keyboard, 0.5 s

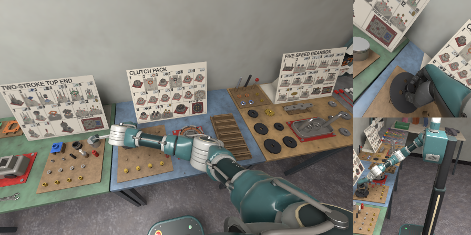R -244 680 383, 0 100 0, -19 0 98, 12, tips 15 28 124, 15 64 125, 7 44 63, -10 42 56, -22 42 51. Base. Head -11 53. Camera 1527, 0 80 60, 100 0 0

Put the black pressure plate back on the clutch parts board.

> d1 f3 w1 q1 x12
